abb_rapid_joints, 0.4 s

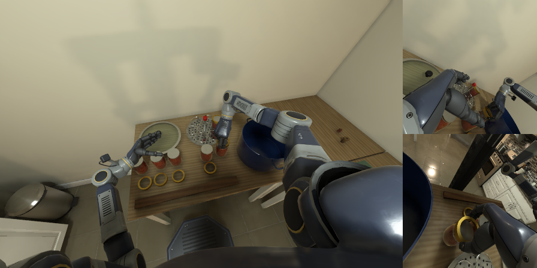R joints 29 70 -90 40 103 -101 -135, 496 -238 126, 0 0 -100, -83 55 0, 63, tips 15 9 125, 24 86 125, 6 87 125, -10 43 56, -22 42 51. L joints 8 2 9 89 86 -68 0, 481 91 236, 3 -100 -7, -100 -3 0, 96, tips 15 12 123, 21 -106 124, 4 -106 125, -12 -107 122, -28 -104 102. Torso joints 689. Base. Camera 107 -18 743, 60 -14 -79, -23 -97 0
T_ROB_R: MoveAbsJ [29.4,70.4,-90.5,39.6,103.4,-101.4,-135.3], vmax, fine, tool0;
T_ROB_R: g_MoveTo 63.2;
T_ROB_R: Set_thumb [14.9,8.7,124.6];
T_ROB_R: Set_index [23.8,86.5,125.4];
T_ROB_R: Set_middle [6.2,87.3,125.2];
T_ROB_R: Set_ring [-9.8,43.1,55.7];
T_ROB_R: Set_little [-22.0,42.0,50.8];
T_ROB_L: MoveAbsJ [7.8,2.1,9.4,89.4,85.8,-68.4,0.3], vmax, fine, tool0;
T_ROB_L: g_MoveTo 96.0;
T_ROB_L: Set_thumb [15.5,12.3,122.9];
T_ROB_L: Set_index [21.0,-106.1,124.1];
T_ROB_L: Set_middle [4.3,-105.9,125.3];
T_ROB_L: Set_ring [-12.3,-106.7,121.8];
T_ROB_L: Set_little [-28.1,-104.4,102.2];
Set_torso [689.0];
Set_base [0.0,0.0,0.0];

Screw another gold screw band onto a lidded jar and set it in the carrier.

T_ROB_R: MoveAbsJ [28.0,68.5,-90.5,36.3,102.1,-100.1,-137.7], vmax, fine, tool0;
T_ROB_R: g_MoveTo 48.2;
T_ROB_R: Set_thumb [17.5,44.0,117.5];
T_ROB_R: Set_index [21.9,68.5,123.7];
T_ROB_R: Set_middle [6.2,68.8,122.1];
T_ROB_R: Set_ring [-9.9,43.3,55.6];
T_ROB_R: Set_little [-21.7,42.0,50.7];
T_ROB_L: Set_thumb [15.5,11.6,122.7];
T_ROB_L: Set_index [20.9,-106.1,124.2];
T_ROB_L: Set_middle [4.4,-105.5,125.1];
T_ROB_L: Set_ring [-12.2,-106.7,121.9];
T_ROB_L: Set_little [-27.7,-104.3,102.3];
Set_base [0.1,-0.1,0.0];
